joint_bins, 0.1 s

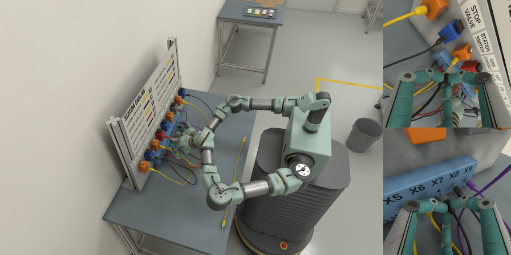R joints 84 3 -106 70 67 -108 -97, 706 -74 54, 73 -45 -51, -66 -63 -41, 9, tips 0 -7 130, 15 6 133, -13 5 133. L joints 96 39 -86 108 78 -89 -86, 647 163 209, 74 -7 -67, 66 -6 75, 11, tips 0 10 132, 14 -7 132, -13 -7 132. Torso joints 282. Base. Camera 265 911 1299, 23 -62 -75, -95 -31 -3

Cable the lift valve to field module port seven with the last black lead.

128 127 128 125 127 130 126 0 128 128 128 128 128 128 128 128 128 128 128 128 128 128 128 128 0 128 128 128 128 128 128 128 128 128 128 128 128 128
